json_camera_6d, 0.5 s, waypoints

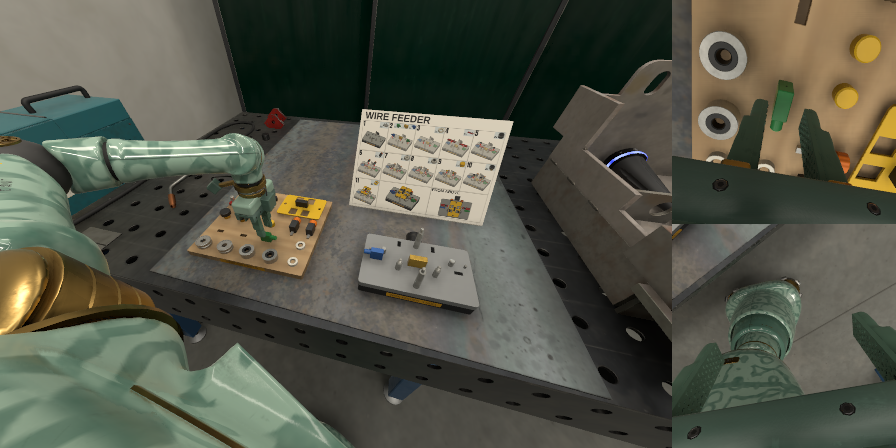R 306 106 124, 0 72 69, 82 40 -41, 110. L -192 10 600, 0 71 70, 24 -68 69, 28. Base. Head 35 44. Camera 495, 0 -72 -70
{"right": {"position": [0.306, 0.106, 0.124], "rotation": [0.573, -0.569, 0.589, 0.819, 0.399, -0.412], "gripper": 0.110}, "left": {"position": [-0.192, 0.010, 0.600], "rotation": [-0.970, -0.168, 0.173, 0.242, -0.679, 0.693], "gripper": 0.028}, "base": [0.000, 0.000, 0.000], "head": [0.611, 0.769]}

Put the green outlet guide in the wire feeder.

{"right": {"position": [0.306, 0.106, 0.124], "rotation": [0.574, -0.569, 0.589, 0.819, 0.399, -0.413], "gripper": 0.110}, "left": {"position": [-0.191, 0.028, 0.615], "rotation": [-0.972, -0.163, 0.168, 0.234, -0.674, 0.701], "gripper": 0.028}, "base": [0.000, 0.000, -0.001], "head": [0.607, 0.769]}
